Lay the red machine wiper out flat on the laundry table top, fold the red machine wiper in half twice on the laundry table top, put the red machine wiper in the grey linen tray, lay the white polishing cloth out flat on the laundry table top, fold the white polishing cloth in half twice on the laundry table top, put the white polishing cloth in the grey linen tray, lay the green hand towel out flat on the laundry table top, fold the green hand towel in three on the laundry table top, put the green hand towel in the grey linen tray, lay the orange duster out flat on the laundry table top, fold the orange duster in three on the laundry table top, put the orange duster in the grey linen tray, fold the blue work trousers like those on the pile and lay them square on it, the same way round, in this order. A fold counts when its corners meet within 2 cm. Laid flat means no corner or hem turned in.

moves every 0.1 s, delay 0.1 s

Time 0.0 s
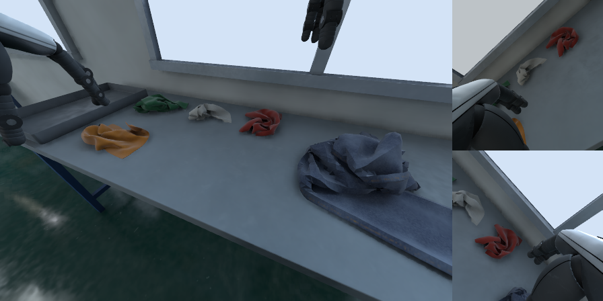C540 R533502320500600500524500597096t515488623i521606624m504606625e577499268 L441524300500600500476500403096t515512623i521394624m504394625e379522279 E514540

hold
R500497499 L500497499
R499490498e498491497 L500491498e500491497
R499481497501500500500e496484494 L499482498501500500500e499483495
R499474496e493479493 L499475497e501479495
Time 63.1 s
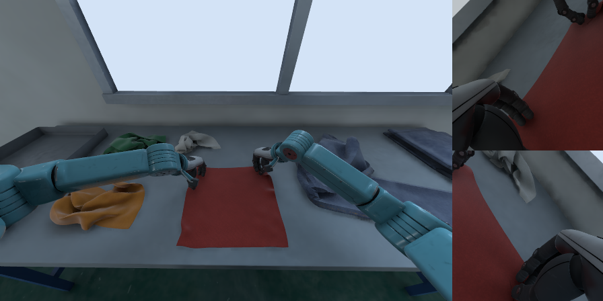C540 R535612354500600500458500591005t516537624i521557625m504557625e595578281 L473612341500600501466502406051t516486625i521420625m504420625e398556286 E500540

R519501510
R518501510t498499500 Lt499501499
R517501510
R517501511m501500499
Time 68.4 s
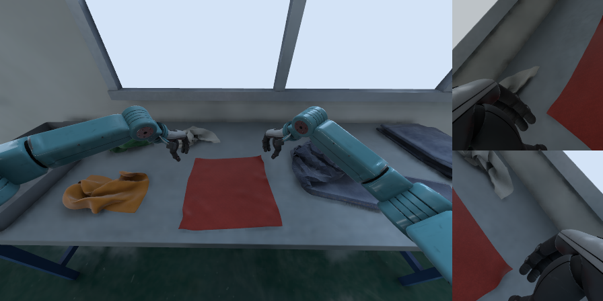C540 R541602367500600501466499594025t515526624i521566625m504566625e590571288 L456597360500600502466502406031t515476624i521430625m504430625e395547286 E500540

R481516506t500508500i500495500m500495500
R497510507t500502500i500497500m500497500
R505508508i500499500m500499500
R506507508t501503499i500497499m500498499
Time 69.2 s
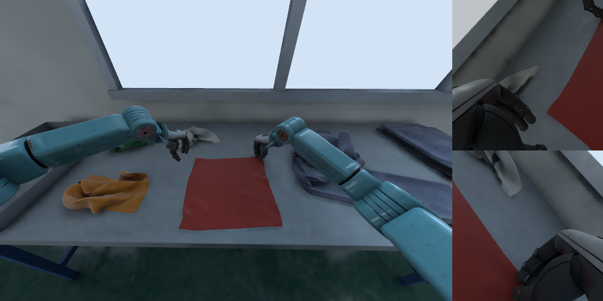C540 R537611373500600501466499594004t515537624i521557625m504556625e584573289 L456597360500600502466502406031t515476624i521430625m504430625e395547286 E500540

R504503506i500501501
R504502506
Rt500499500
hold
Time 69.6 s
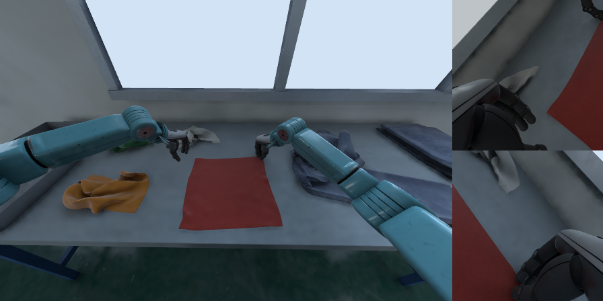C540 R539612375500600501466499594005t515537625i521556626m504557625e583572290 L456597360500600502466502406031t515476624i521430625m504430625e395547286 E500540

hold
R501499500t500498500i500503500m500502500
R500494498t500495500i500506499m500504500
R499488496t500497500i500503500m500502500
R498485494t500493500i500506500m500506500
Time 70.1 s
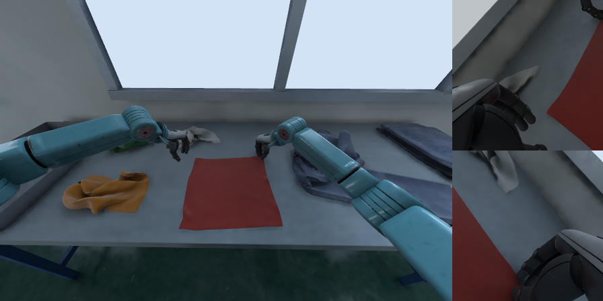C540 R539611375500600501466499594009t515535624i521559625m504559625e584572290 L456597360500600502466502406031t515476624i521430625m504430625e395547286 E500540

R498484494t500497500i500502500m500503500
R498485494500500501500t500493500i500507500m500508500
R498486495t500494500i500507500m500507500
R499492497
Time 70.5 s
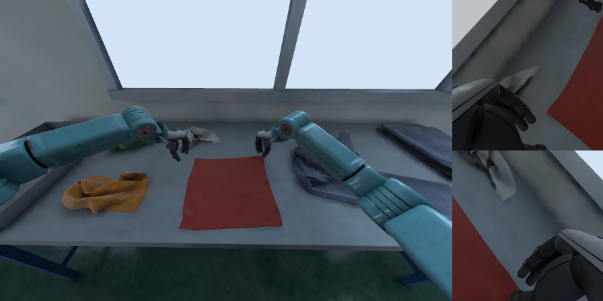C540 R538604372499600502466498594020t515529624i521564625m504565625e586571290 L456597360500600502466502406031t515476624i521430625m504430625e395547286 E500540

hold
R500500499
Rt500499500
R500500500
R499503500500502500500t500499500 L507506503500497500500t500501500
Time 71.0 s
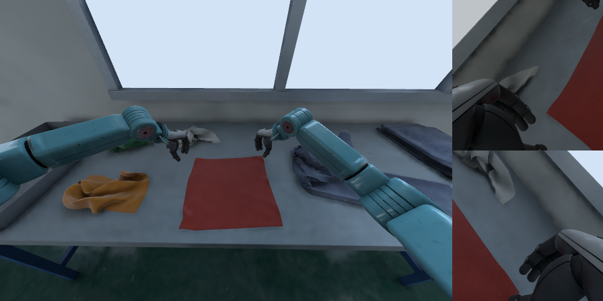C540 R538602371499600501466498594031t515524624i521570625m504570625e587570290 L456597360500600502466502406031t515476624i521430625m504430625e395547286 E500540

R498508500500506500500 L519516509500492500500
R498513499500509499500t500499500i500501500m500501500 L528525514500488500500t500501500i500499500m500499500
R498515499500509499500 L530526515500486500500
R499513499500507500500 L523522511501489500500
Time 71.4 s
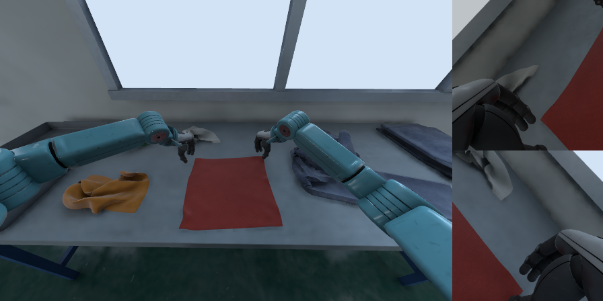C540 R537606371500600501475499597032t515523624i521570625m504571625e585573289 L464604364500600501478501402033t515477624i521429625m504429625e406552292 E500540

R499511500 L512515505501494500500
R500510500 L502512501
R500509500 L499510500
R500507499 L500508500
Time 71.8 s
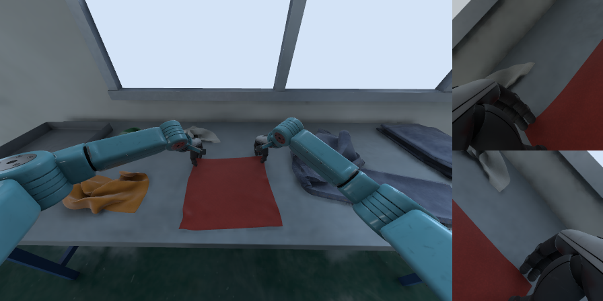C540 R537611371500600501479499598033t515523624i521571625m504571625e584575288 L469610366500600502486502401033t515477624i521429625m504429625e410555293 E500540

hold
R500501500 L500501500
hold
Rt501499500
R500501500t501502500i500497500m500498500 Lt500498500i500502500m500502500
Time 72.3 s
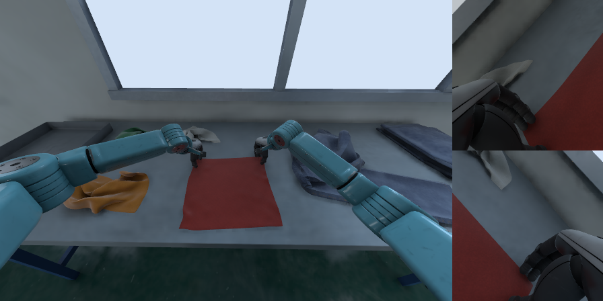C540 R537612371500600501479499598033t515523624i521571625m504571625e584575288 L469612366500600502486502401033t515477624i521429625m504429625e410556293 E500540

R500501499t501504500m500499500 L499501499t500496500m500501500
R501501498t501512498i500493499m500497499 L499501498t501488498i500507499m500504499
R501501497t502521494i499487496m500493498 L499501497t502478494i499514497m500507498
R501501497t502526491i499483495m500490497 L500501497t503474491i499517495m500510497
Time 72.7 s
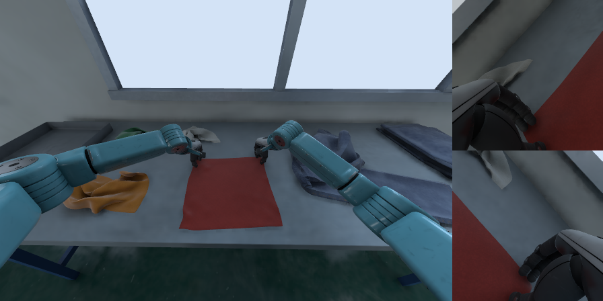C540 R537612370500600501479499598021t516531623i521565625m504569625e585575288 L469612366500600502486502401021t516469623i521434625m504432625e410556293 E500540

R501500497m500491498 L500500497i500513496m500509498
R501499497t501508497e505498499 L500500497t501489496i500508497m500507498
R501500497t499485506i501507503m500504503 L499500496i500509497m500505499
R501500497t499489506i501504503m500500503 L499500496t500494498i499508498m500503500
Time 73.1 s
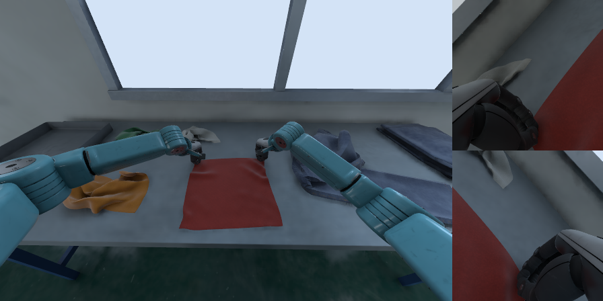C540 R537612369500600501479499598000t516544620i520557623m504560623e587575287 L468612364500600502486502401000t517452618i521444622m504443622e408556292 E500540

R500500497500501500500t499492504i501502502 L500500497t498513506i500494503m500495504
R501500497t499501502i500498501m500496501 L500500497t499509506i500497503m500499504
R501501497500500500500t500503501i500496500m500495500 L500500497t499506504i501500502
R501501497t500504500i500496500m500495500 Lt500498501i500503500m500504500
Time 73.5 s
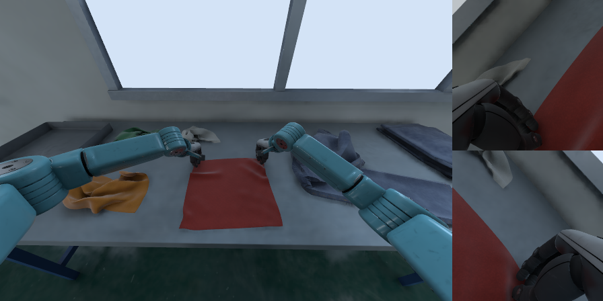C540 R538612368500600502480498598006t515537624i521559625m504559626e587575287 L468612363500600502486502401005t515461624i521441625m504441625e408556292 E500540

R501501498t500505500i500495500m500494500 L500501499t500496500i500505500m500506500
Ri500496500m500494500 Lt500496500i500505500
Rt500505500i500495500m500494499 Lt500496500i500505500m500505500
Rt500505500i500495500m500494500 Lt500495500i500506500m500506500
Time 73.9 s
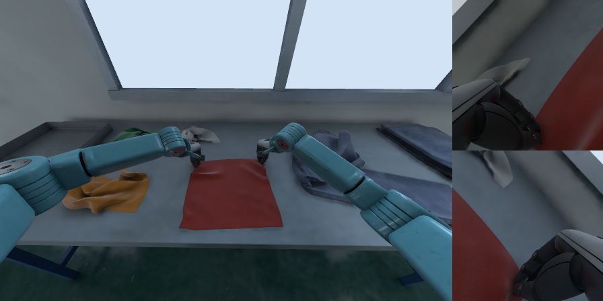C540 R538612367500600502479498598000t515542625i521553626m504551626e588576286 L468612362500600502486502401000t515459625i521447626m504447626e407556292 E500540

Rt500505500i500494499m500495500 Li500506499m500506499
Rt500507498i499494498m500497499 Lt500494499m500504499
Rt502521492i498485494m501492496 L500502500t501485494i499510496m500504497
Rt503531486i497479490m501490494 Lt502475490i498517493m500507496
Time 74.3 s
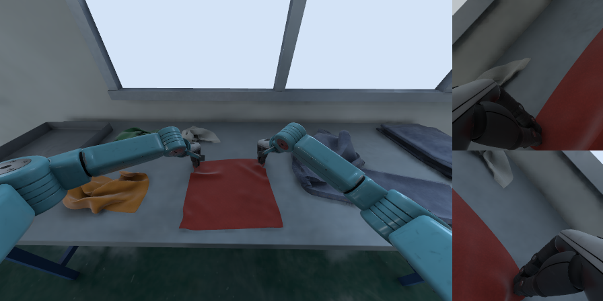C540 R538612367500600502479498598000t515544625i521551626m504547626e588576286 L468612362500600502486502401000t515458625i522449626m504451625e407556292 E500540

Rt504531485i497478489m501490494 Lt504469485i497520490m501509495
hold
Rt504529486 Lt505472486
Ri497480490
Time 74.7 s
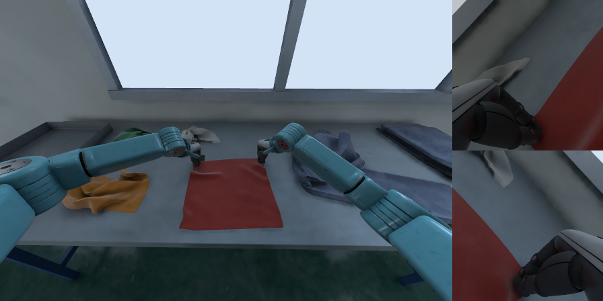C540 R538612367500600502479498598000t514547624i522549625m505546625e588576286 L468612362500600502486502401000t515454624i522450626m507453625e407556292 E500540

hold
hold
hold
hold
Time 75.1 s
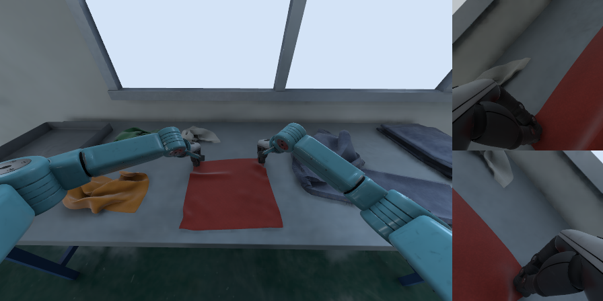C540 R538612367500600502479498598000t514547624i521549625m505546625e588576286 L468612362500600502486502401000t515454624i523450626m507453625e407556292 E500540

R500495499 L501495498e499494501
R500489498 L501489497
R500485497 L500485497
R499486497 L499486497
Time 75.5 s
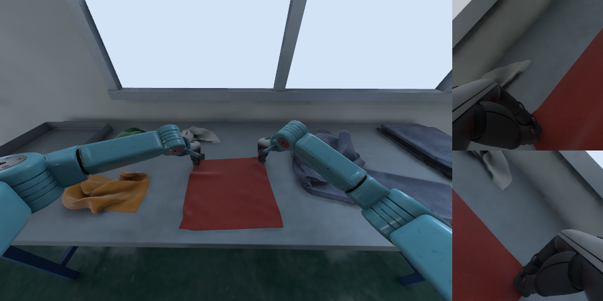C540 R538608366500600502479498598000t514547624i521549625m505546625e589575286 L469608361500600502486502401000t515454624i523450626m507453625e406554292 E500540

R499487497 L499486497
R500488496t501497500i500501500m499505500 L499488497t501494497i498506497m498500499
R500491497t501496500 L500492498
Rm499504501 Lt501491496i498508497m498501499
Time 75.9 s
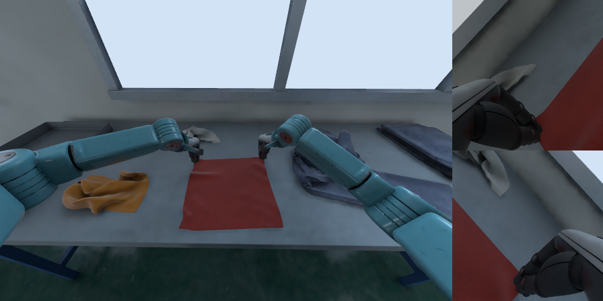C540 R538603365500600502479498598000t515545624i522552626m504548624e590573287 L468603360500600502486502401000t515455624i522448626m505452624e405552292 E500540

Rt502511495i498490496m500498499 Lt502481492i498514494m500504498
Rt503520491i498484493m501495497 Lt503480491i498516493m500505497
Rt503520491 Lt503484493i498513494m500504498
Rt503520491i497485493m500495497 Lt502486494i496512495
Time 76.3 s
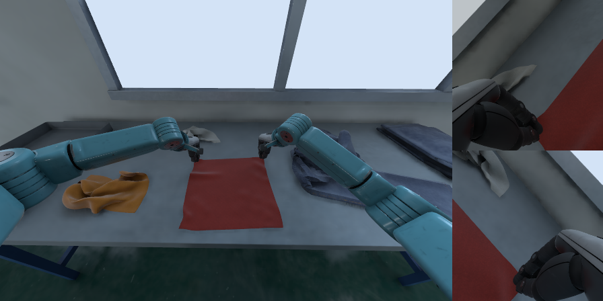C540 R538603365500600502479498598000t515547623i524550625m505548624e590573287 L468603360500600502486502401000t515453623i524450625m504452624e405552292 E500540

Lt502486494
Ri494490495 L500500501
Rt502512494i495494497m501495498 Lt503488495i499512495m501503498
Ri497492496 Lt503489495
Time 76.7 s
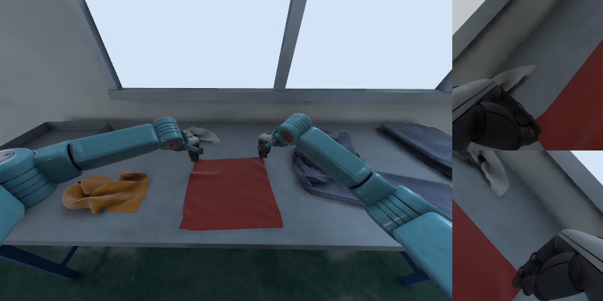C540 R538603365500600502479498598000t513552621i521547624m503549624e590573287 L468603360500600502486502401000t513453623i520448626m504452624e405551292 E500540

Rt505513494i499489495 Lt503488495
Lt503484493i498514494m500504498
Lt503482492i498515493m500505497
Lm500505498
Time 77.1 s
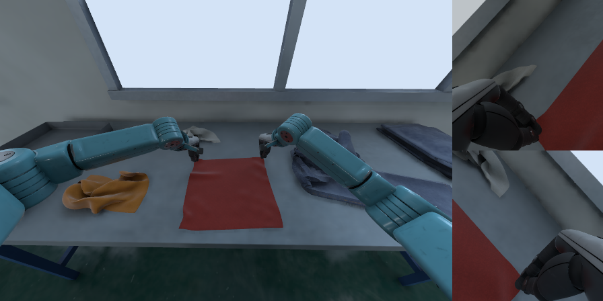C540 R538603365500600502479498598000t511551622i518547624m503551625e590573287 L468603360500600502486502401000t514452623i523450625m504452624e405551292 E500540

Rt506513494i501490495 Lt503485493i497513494m500504498
Li495508496
Lt503487494
Rt506515493i501488495m502492496 Lt504486493i497510495m501505497
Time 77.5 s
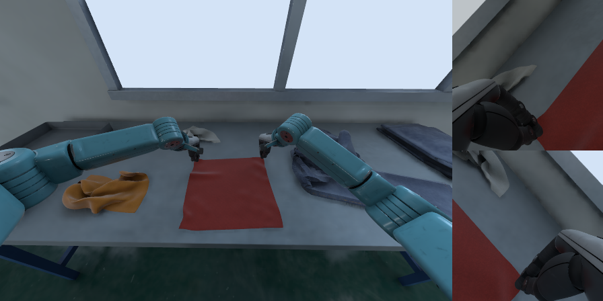C540 R538603365500600502479498598000t511551622i518547624m503551625e590573287 L468603360500600502486502401000t513450622i522452624m504451624e405551292 E500540

Rt506516492i501488494 Lt504485493i498512495m501506497
Rt505515493i500489495 Lt505484492i498512494
Rt503513493i497491495 Lt504484493
Rt504515492i498489494m500492496 Lt503487494i496509496m501505498
